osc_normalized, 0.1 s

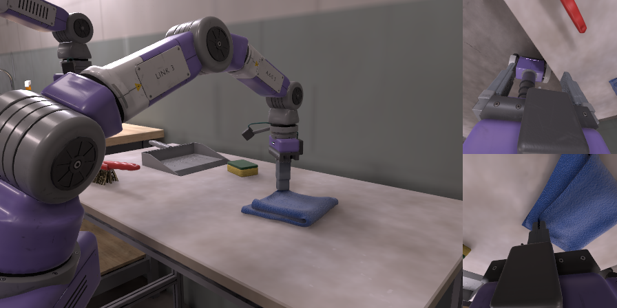R 481 -540 41, 0 0 -100, -99 -15 0, 2. L 493 -49 199, 0 0 -100, 0 -100 0, 94. Camera -418 -394 323, 98 -2 -22, -2 -100 -1

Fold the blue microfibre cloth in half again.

[0.020, 0.003, -0.003, 0.000, 0.000, 0.000, 0.96, 0.000, 0.000, 0.000, 0.000, 0.000, 0.000, -1.00]
